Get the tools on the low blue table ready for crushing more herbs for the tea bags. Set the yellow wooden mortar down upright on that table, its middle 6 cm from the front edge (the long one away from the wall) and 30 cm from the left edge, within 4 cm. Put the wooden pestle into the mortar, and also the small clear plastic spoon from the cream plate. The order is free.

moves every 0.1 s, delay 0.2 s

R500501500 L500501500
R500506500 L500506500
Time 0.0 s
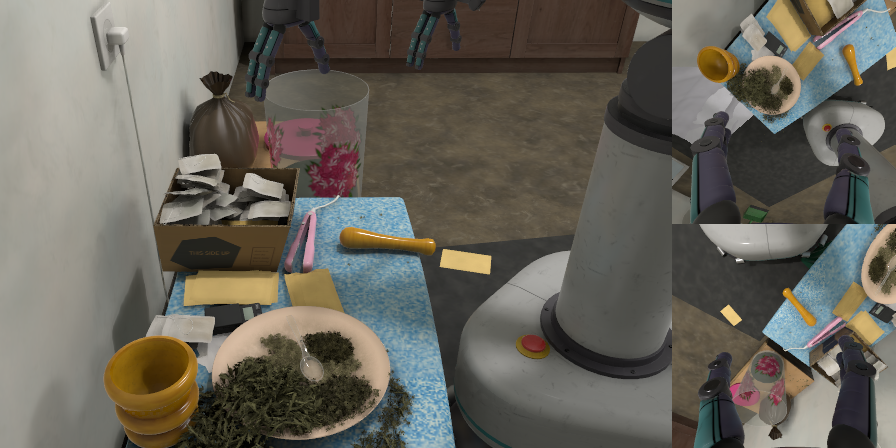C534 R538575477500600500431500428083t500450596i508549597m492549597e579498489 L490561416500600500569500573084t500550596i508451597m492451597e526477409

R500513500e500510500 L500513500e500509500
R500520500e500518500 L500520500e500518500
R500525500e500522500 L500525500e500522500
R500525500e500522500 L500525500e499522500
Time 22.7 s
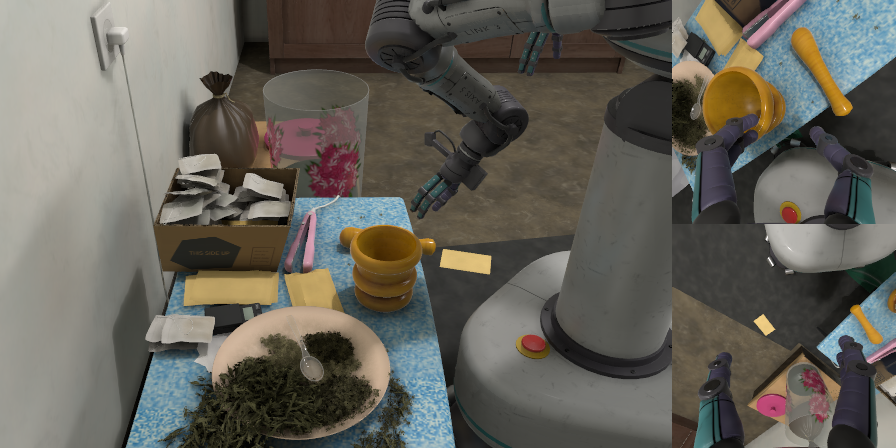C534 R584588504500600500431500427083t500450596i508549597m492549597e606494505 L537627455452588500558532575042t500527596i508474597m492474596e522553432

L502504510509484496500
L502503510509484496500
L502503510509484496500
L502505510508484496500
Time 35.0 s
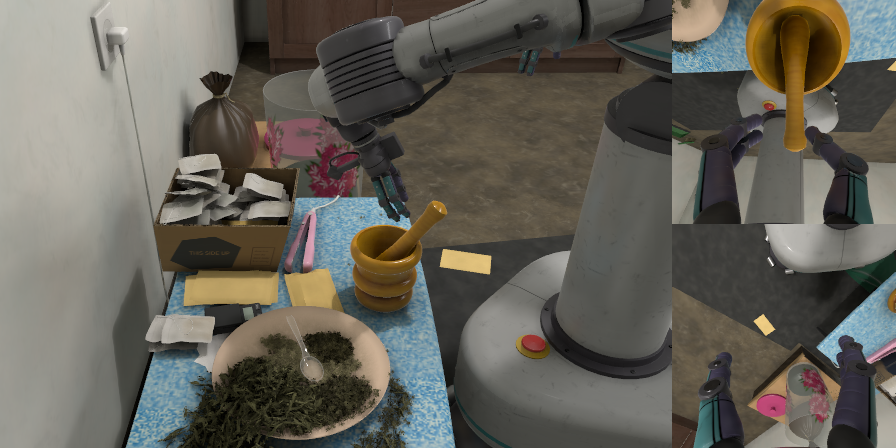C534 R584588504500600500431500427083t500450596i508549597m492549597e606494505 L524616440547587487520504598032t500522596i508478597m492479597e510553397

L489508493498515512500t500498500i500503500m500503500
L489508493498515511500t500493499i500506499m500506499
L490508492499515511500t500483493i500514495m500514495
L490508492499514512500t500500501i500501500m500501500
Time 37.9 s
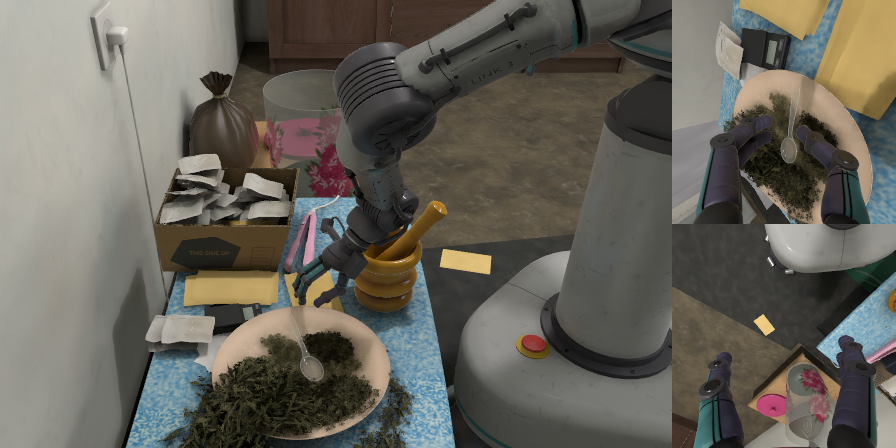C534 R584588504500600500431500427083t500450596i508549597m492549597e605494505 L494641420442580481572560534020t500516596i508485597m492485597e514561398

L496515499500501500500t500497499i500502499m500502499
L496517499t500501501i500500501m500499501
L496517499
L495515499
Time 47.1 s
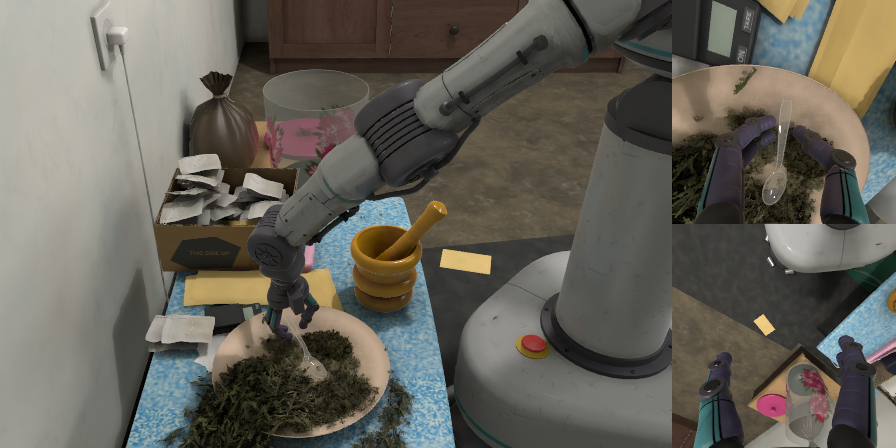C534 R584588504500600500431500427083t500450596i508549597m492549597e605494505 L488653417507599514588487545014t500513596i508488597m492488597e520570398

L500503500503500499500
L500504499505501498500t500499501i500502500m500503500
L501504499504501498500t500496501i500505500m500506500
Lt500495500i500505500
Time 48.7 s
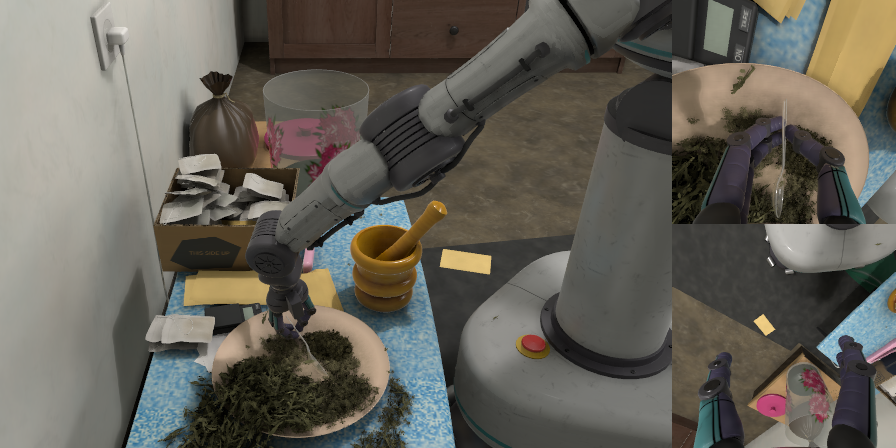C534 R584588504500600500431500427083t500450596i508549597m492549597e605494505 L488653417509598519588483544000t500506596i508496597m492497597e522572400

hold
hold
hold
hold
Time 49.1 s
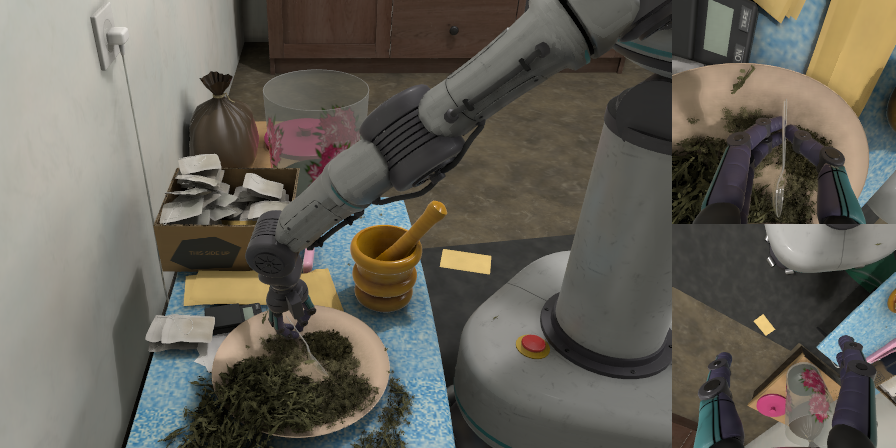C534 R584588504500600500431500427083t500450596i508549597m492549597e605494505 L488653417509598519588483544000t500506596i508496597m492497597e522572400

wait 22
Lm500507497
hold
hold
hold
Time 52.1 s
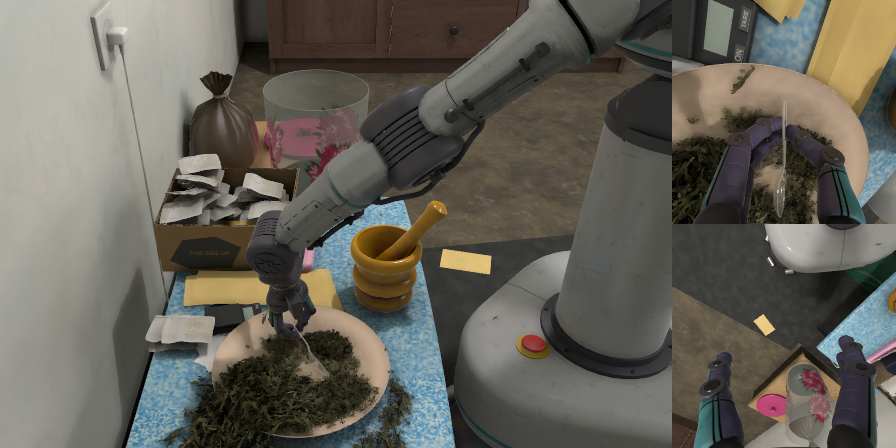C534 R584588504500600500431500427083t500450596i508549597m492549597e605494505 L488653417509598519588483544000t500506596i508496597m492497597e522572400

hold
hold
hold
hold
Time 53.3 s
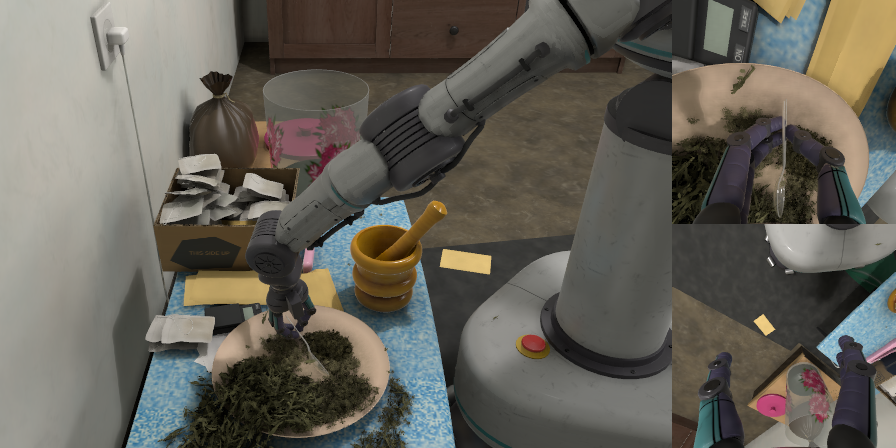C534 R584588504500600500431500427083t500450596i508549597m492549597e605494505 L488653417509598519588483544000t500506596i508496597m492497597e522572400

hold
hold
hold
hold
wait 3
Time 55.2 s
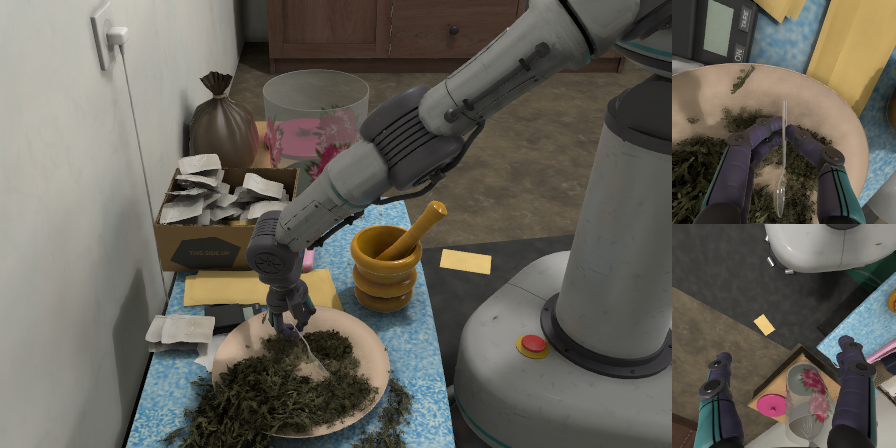C534 R584588504500600500431500427083t500450596i508549597m492549597e605494505 L488653417509598519588483544000t500506596i508496597m492497597e522572400

hold
hold
hold
hold
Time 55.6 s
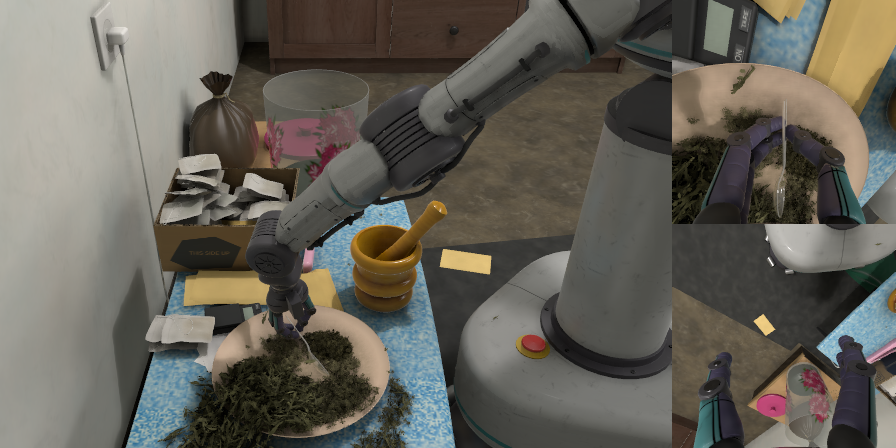C534 R584588504500600500431500427083t500450596i508549597m492549597e605494505 L488653417509598519588483544000t500506596i508496597m492497597e522572400

hold
hold
hold
hold
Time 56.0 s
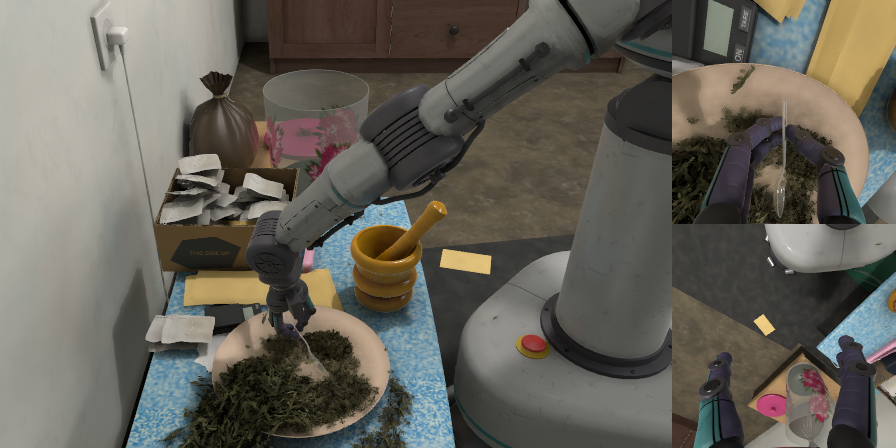C534 R584588504500600500431500427083t500450596i508549597m492549597e605494505 L488653417509598519588483544000t500506596i508496597m492497597e522572400

hold
hold
hold
hold
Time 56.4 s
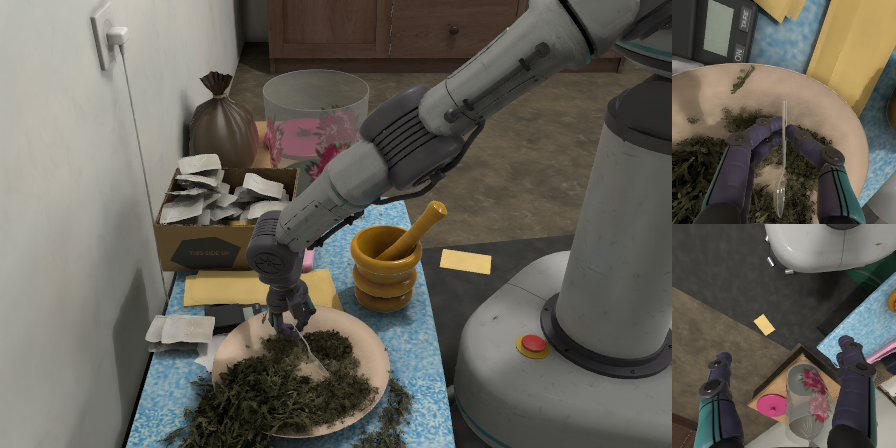C534 R584588504500600500431500427083t500450596i508549597m492549597e605494505 L488653417509598519588483544000t500506596i508496597m492497597e522572400

hold
hold
hold
hold
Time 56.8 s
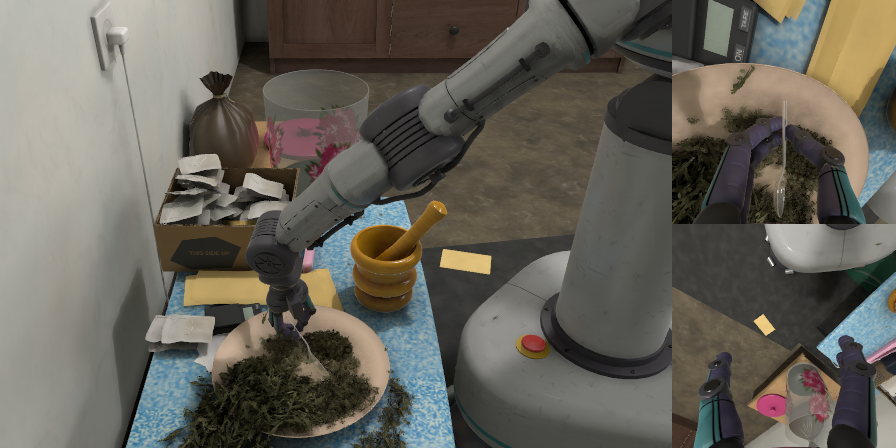C534 R584588504500600500431500427083t500450596i508549597m492549597e605494505 L488653417509598519588483544000t500506596i508496597m492497597e522572400

hold
Lt500493497i500504499m500507496
hold
hold
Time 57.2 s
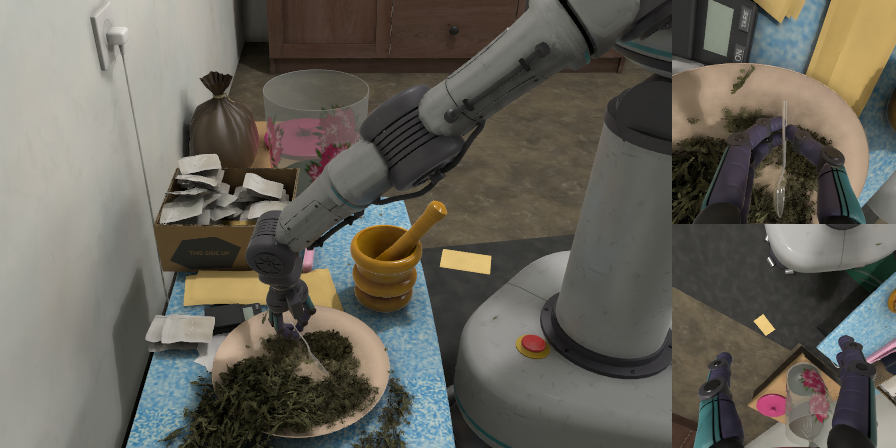C534 R584588504500600500431500427083t500450596i508549597m492549597e605494505 L488653417509598519588483544000t500506596i508496597m492497597e522572400

hold
hold
hold
hold
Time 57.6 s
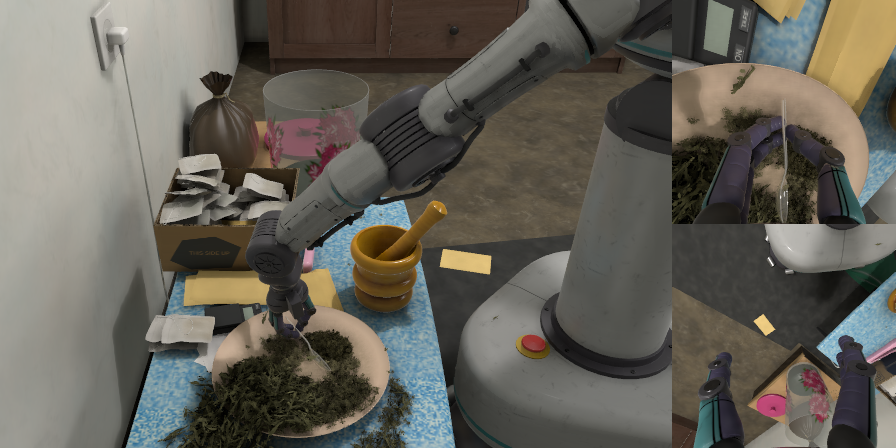C534 R584588504500600500431500427083t500450596i508549597m492549597e605494505 L488653417509598519588483544000t500506596i508495597m492498596e522572400

hold
hold
L500501500i500505498m500506498
L499499500
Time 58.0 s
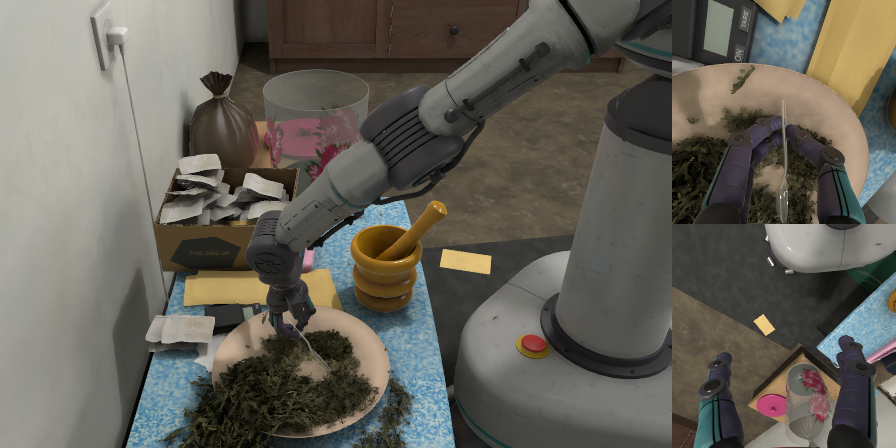C534 R584588504500600500431500427083t500450596i508549597m492549597e605494505 L488653417509598519588483544000t500506596i508495597m492498596e522572400

L500496501500501500500
L501494501501502500500
L502491501502503501500
L502488501504505502500
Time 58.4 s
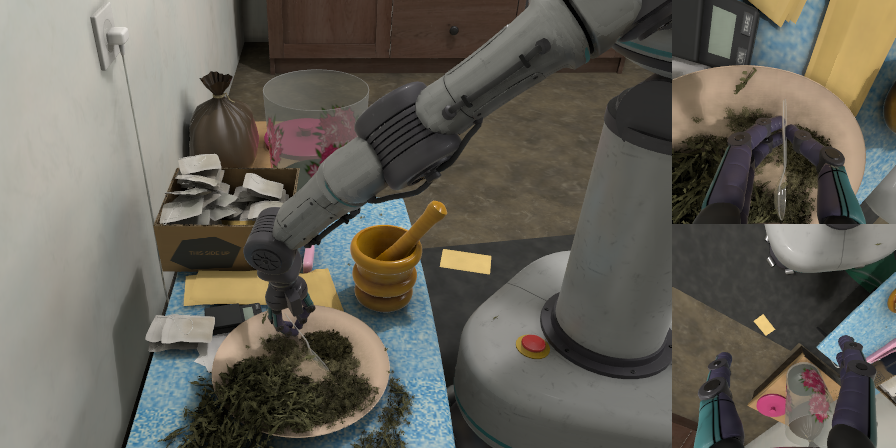C534 R584588504500600500431500427083t500450596i508549597m492549597e605494505 L488651418509598519589483543000t500506596i508496597m492498597e520569397

L502487501505506501500
L502489502505506501500
L502492502504505501500
L502496501503504501500
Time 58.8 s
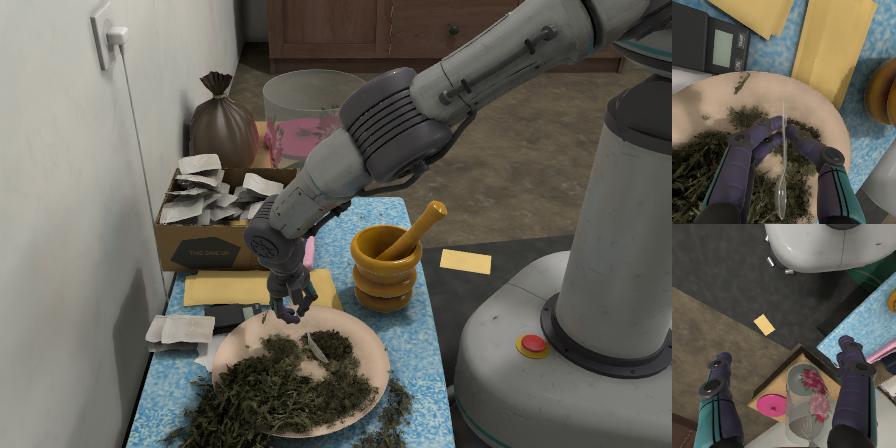C534 R584588504500600500431500427083t500450596i508549597m492549597e605494505 L489646418509597523591483536000t500506596i508496597m492498597e516563389

L501499501
hold
hold
hold
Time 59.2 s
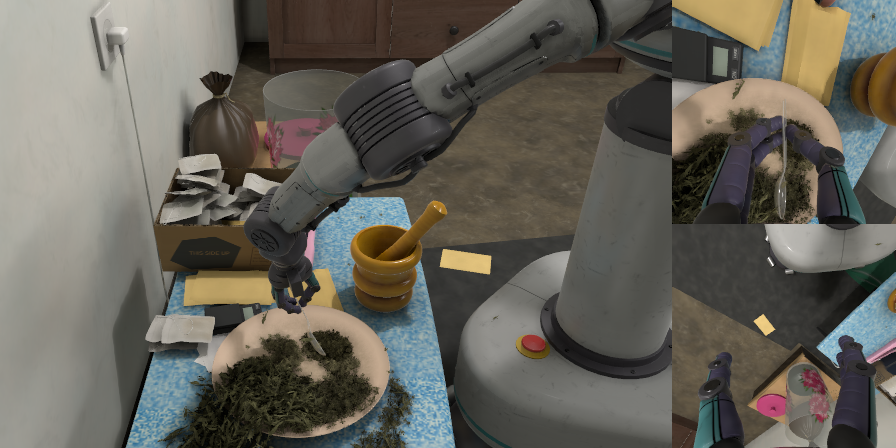C534 R584588504500600500431500427083t500450596i508549597m492549597e605494505 L490642419509596527594483530000t500506596i508496597m492498597e515560385

L502500501501502500500
L503496503503504501500
L505490505505506502500
L507485507507508502500
L508481510509511502500
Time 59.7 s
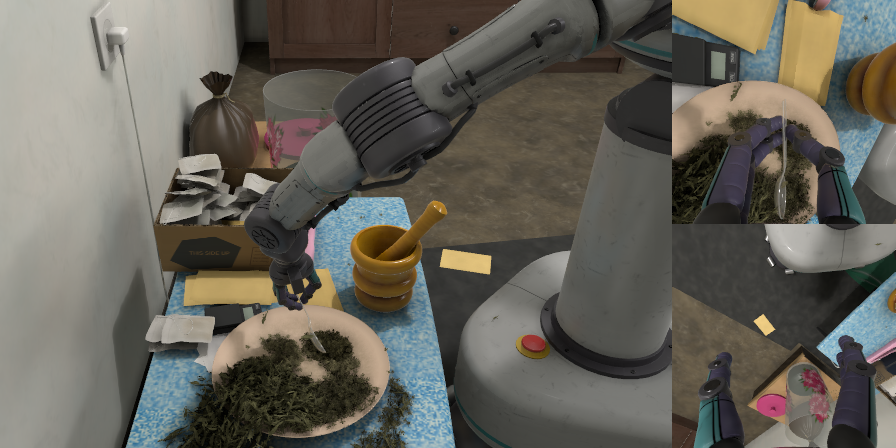C534 R584588504500600500431500427083t500450596i508549597m492549597e605494505 L490641419510595528595482527000t500506596i508496597m492498597e515559384

L508478512510512502500
L509477512511513503500
L511477513511514503500
L515479517511513503500
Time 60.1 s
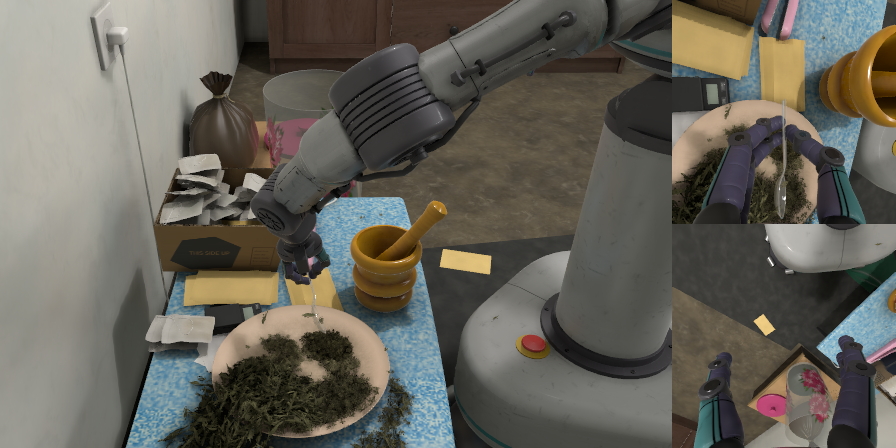C534 R584588504500600500431500427083t500450596i508549597m492549597e605494505 L494631424512591540598484508000t500506596i508496597m492498597e514552376

L518481521511513503500
L521485524511514502500
L524489528511514502500
L526491531511513503500
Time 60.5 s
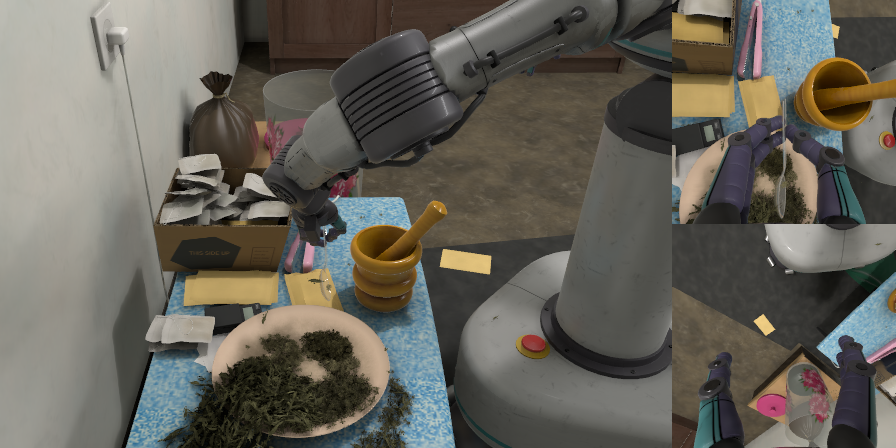C534 R584588504500600500431500427083t500450596i508549597m492549597e605494505 L500622431516585550599488489000t500506596i508496597m492497597e515549374

L527491532511513503500
L526494531510512502500
L525498529509511502500i500506497
L522505525507508502500
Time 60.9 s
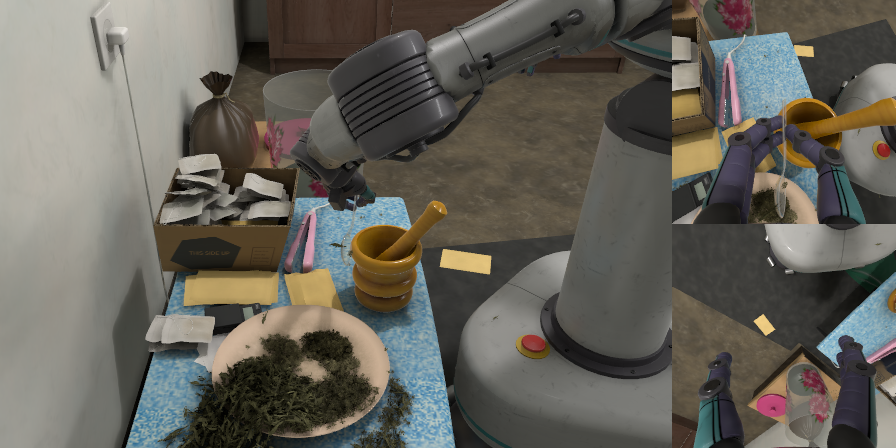C534 R584588504500600500431500427083t500450596i508549597m492549597e605494505 L512615446525576560594497465000t500506596i508496597m492497597e514551377

L517512519505505501500
L511519512503503500500
L507524507
L503524503
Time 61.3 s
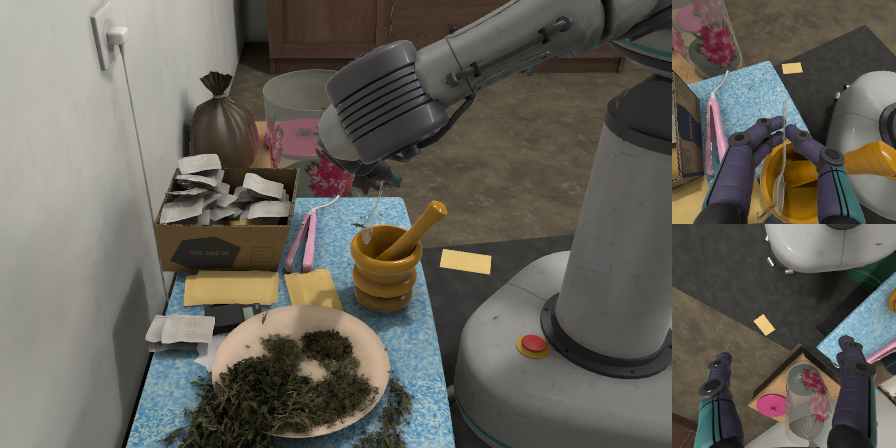C534 R584588504500600500431500427083t500450596i508549597m492549597e605494505 L520616455530571564590502456000t500506596i508496597m492497597e513555382

L501521501
L500517500
L500514500
L500510500
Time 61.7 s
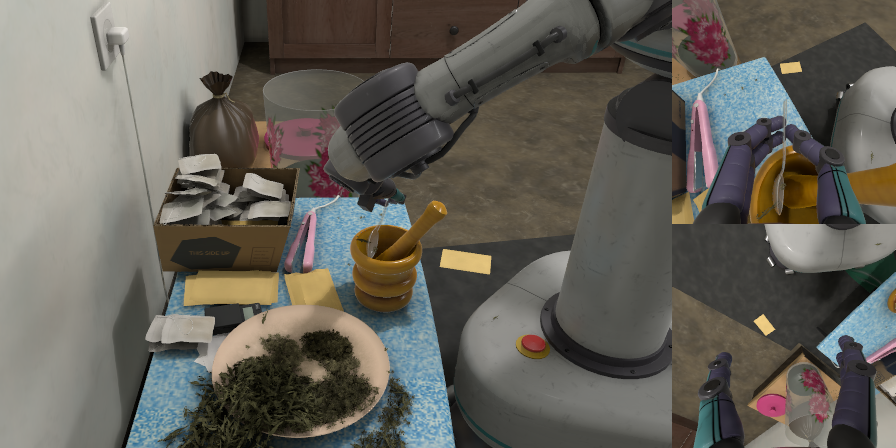C534 R584588504500600500431500427083t500450596i508549597m492549597e605494505 L522625457531570564589502455000t500506596i508496597m492497597e516561386

L500507500500500501500
hold
hold
hold
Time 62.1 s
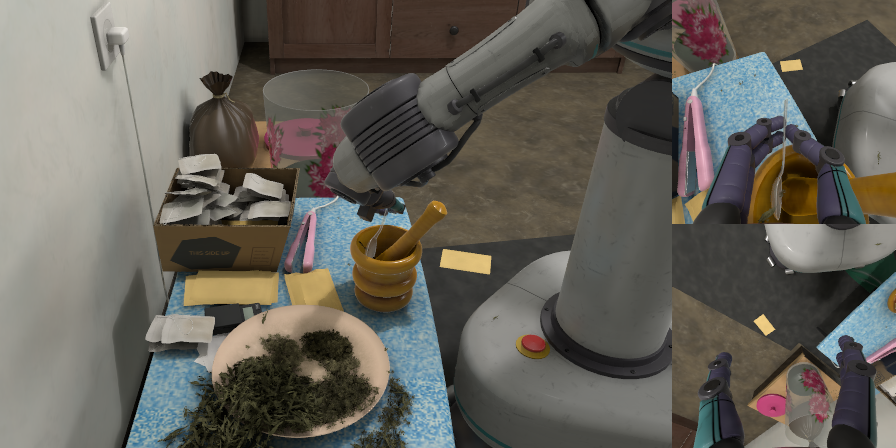C534 R584588504500600500431500427083t500450596i508549597m492549597e605494505 L521628457530570564589503455000t500506596i508496597m492497597e517564387

hold
hold
hold
hold
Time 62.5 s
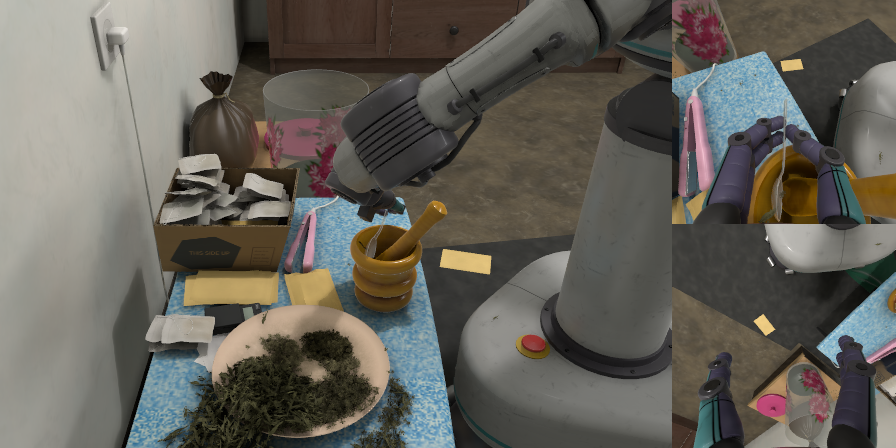C534 R584588504500600500431500427083t500450596i508549597m492549597e605494505 L521628457530570564589503455000t500506596i508496597m492497597e517564387

hold
hold
hold
hold
hold
hold
hold
Li500504498m500507496
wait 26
Lt500495498m500505498
Lt500498499i500501499m500502499
Lt500501500i500499500m500499500
hold
Lt500501500i500499500m500499500
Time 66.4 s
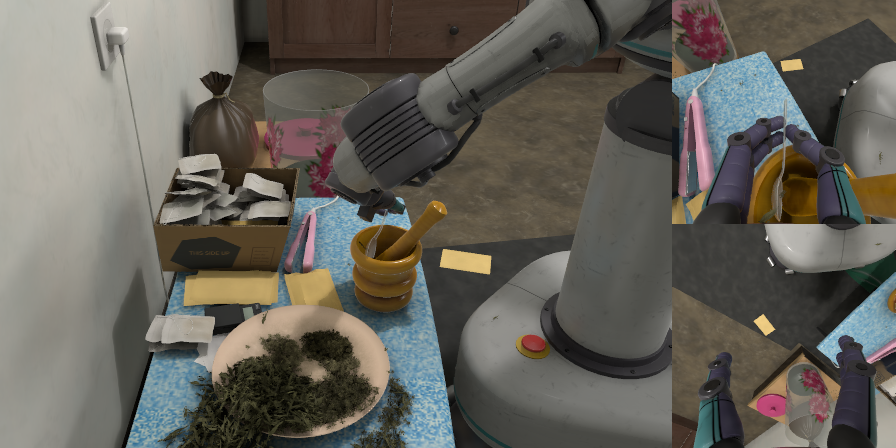C534 R584588504500600500431500427083t500450596i508549597m492549597e605494505 L521628457530570564589503455000t500506596i508496597m492497597e517564387

Lt500501500i500499500m500499500
Lt500503500i500497500m500497500
Lt500506500i500493500m500492500
Lt500509500i500490500m500489500
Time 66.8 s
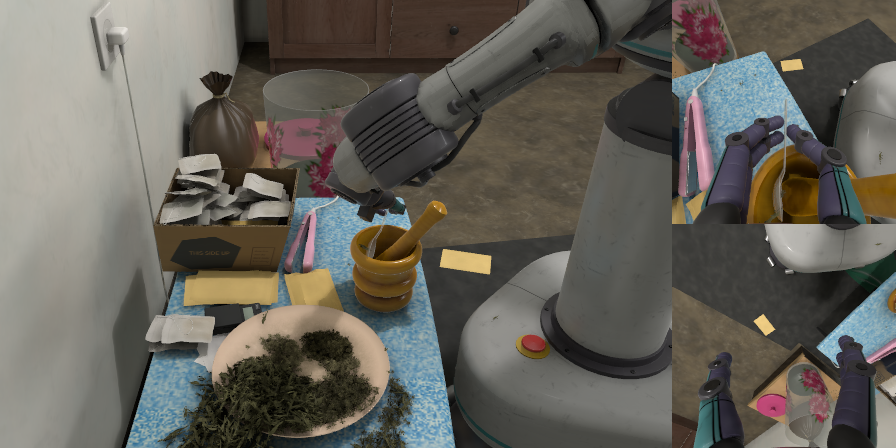C534 R584588504500600500431500427083t500450596i508549597m492549597e605494505 L521628457530570564589503455002t500508596i508494597m492496597e517564387

hold
hold
hold
L500502499
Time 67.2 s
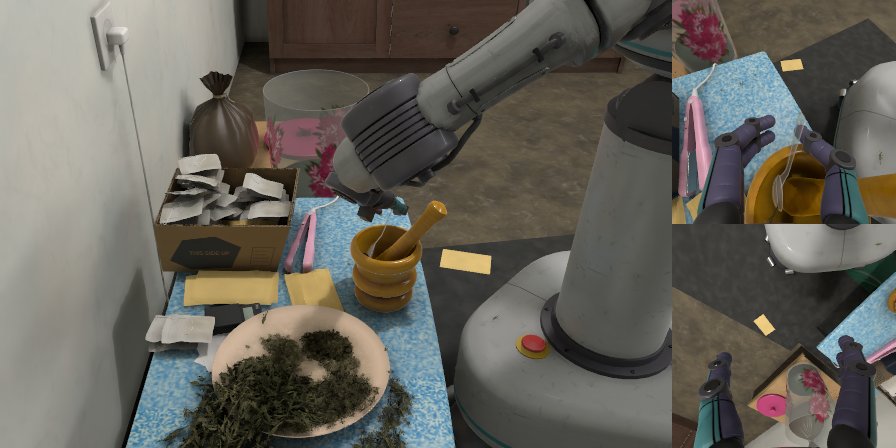C534 R584588504500600500431500427083t500450596i508549597m492549597e605494505 L521628457530570564589503455018t500515596i508486597m492487597e517564387

L499500497
L498498495
L496492492
L495484488t500501500i500499500m500499500
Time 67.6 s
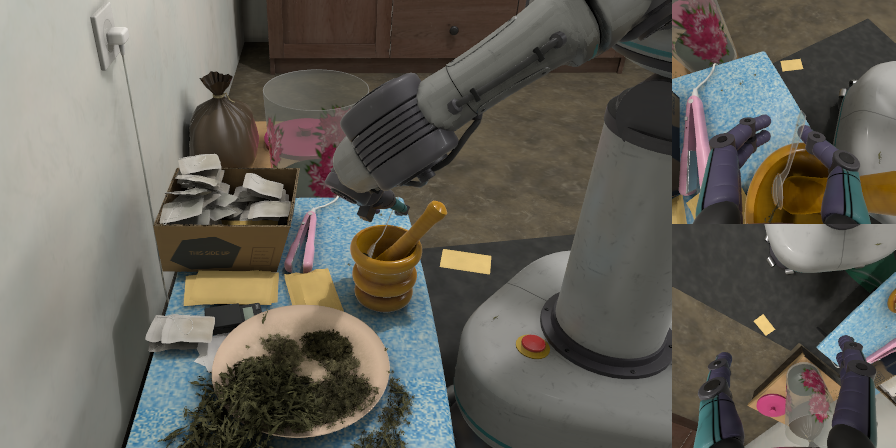C534 R584588504500600500431500427083t500450596i508549597m492549597e605494505 L521628456530570564589503455022t500517596i508484597m492484597e517563386

L493476484t500504500i500495500m500495500
L491469481t500508500i500492500m500492500
L491468482t500510500i500490500m500489500
L493471485t500512500i500489500m500488500
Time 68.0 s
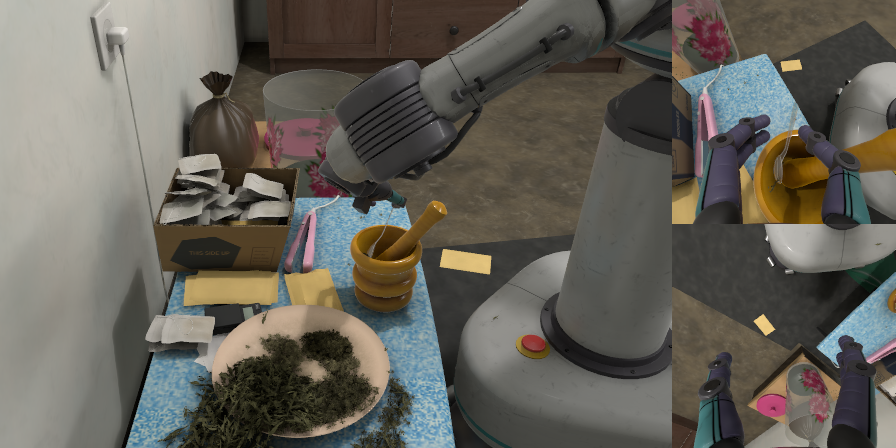C534 R584588504500600500431500427083t500450596i508549597m492549597e605494505 L519620451530571564589503455024t500518596i508483597m492483597e515557380

L495479489t500512500i500488500m500488500
L497488493
L499496496m500494499
Lm500497499
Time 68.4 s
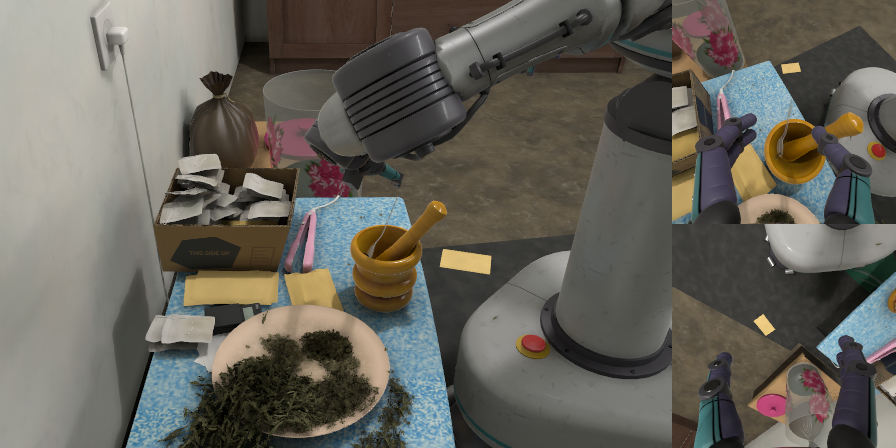C534 R584588504500600500431500427083t500450596i508549597m492549597e605494505 L516607444530571564589503455053t500532597i508469597m492469598e515547371

Li500498500
Li500499500
hold
hold
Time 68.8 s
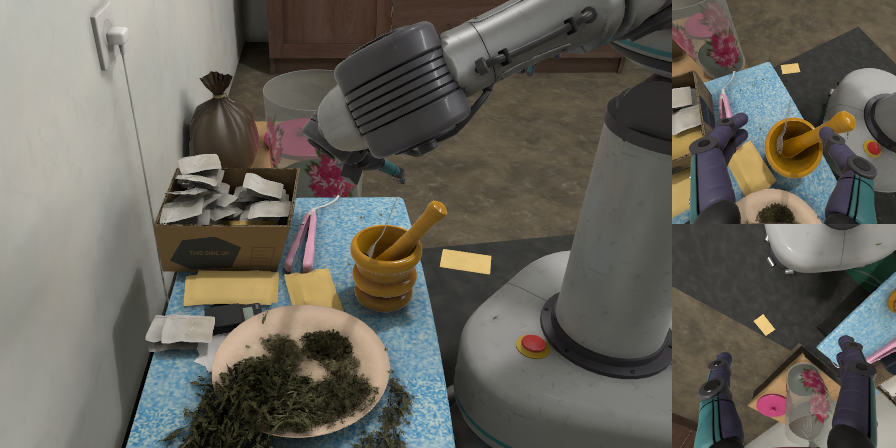C534 R584588504500600500431500427083t500450596i508549597m492549597e605494505 L516606444530570564589503455059t500535596i508465597m492465597e515547371

hold
hold
hold
hold
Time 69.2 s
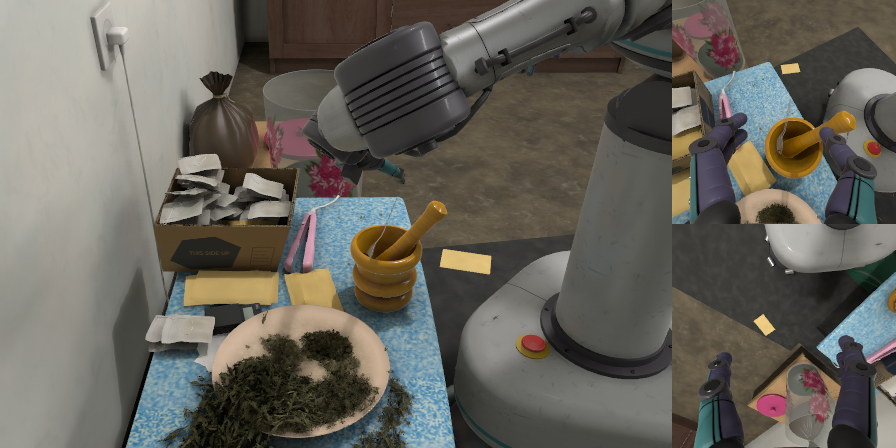C534 R584588504500600500431500427083t500450596i508549597m492549597e605494505 L516606444530570564589503455060t500535596i508465597m492465597e515547371

hold
hold
hold
hold
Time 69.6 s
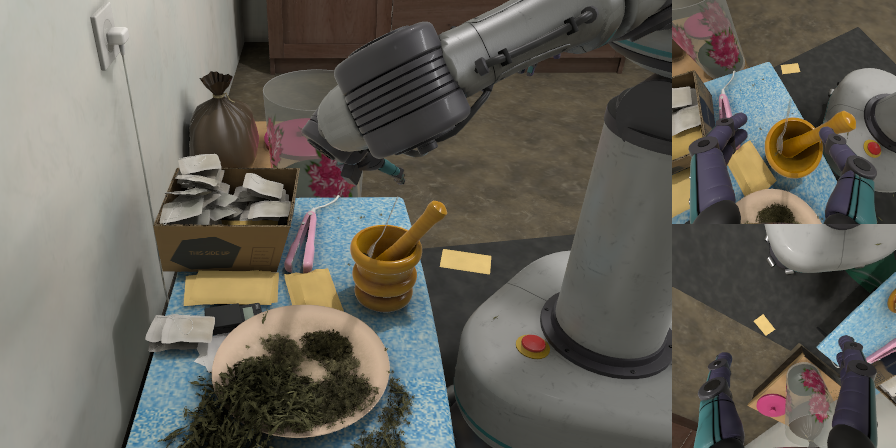C534 R584588504500600500431500427083t500450596i508549597m492549597e605494505 L516606444530570564589503455060t500535596i508465597m492465597e515547371

done
